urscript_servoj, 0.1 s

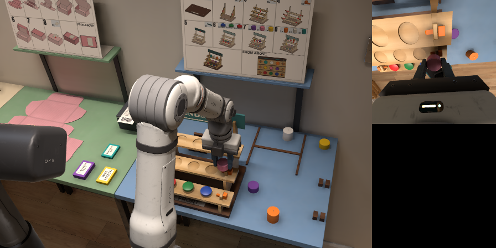R joints 28 15 121 0 44 -4, 436 -199 162, 0 -1 -100, -40 -92 0, 37. Torso joints 480. Base. Camera -417 -141 1090, 75 4 -66, -4 -99 -11
servoj([0.4850, 0.2643, 2.1129, -0.0064, 0.7611, -0.0684])
rq_move(170)
set_torso([0.480])
set_base([0.000, 0.000, 0.0000])

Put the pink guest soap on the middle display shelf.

servoj([0.3606, 0.2891, 2.1079, 0.0037, 0.7414, 0.0487])
rq_move(252)
set_base([0.000, 0.000, -0.0002])
